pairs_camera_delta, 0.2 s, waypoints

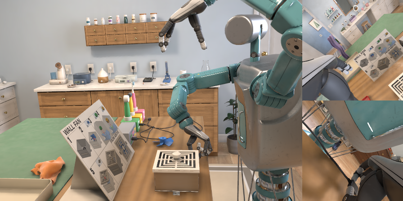R 204 240 1243, -7 99 -8, 94 4 -33, 6, tips 18 32 106, 19 61 108, 6 45 63. L 97 -160 871, 5 97 25, 99 -2 -14, 96, tips 15 12 123, 21 -106 124, 4 -106 125. Base. Camera 580, -5 -97 -25

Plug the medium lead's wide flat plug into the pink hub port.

R: position x=-1 y=-19 z=-5 grip=-6 thumb thumb_x=+0 thumb_y=+7 thumb_z=-3 index index_x=+1 index_y=-8 index_z=-4 middle middle_x=+0 middle_y=+0 middle_z=+0 | L: position x=+0 y=+0 z=+0 rotation rx=-0.1 ry=+0.0 rz=-0.1 | base forward=+0 left=+0 turn_left=+0.0
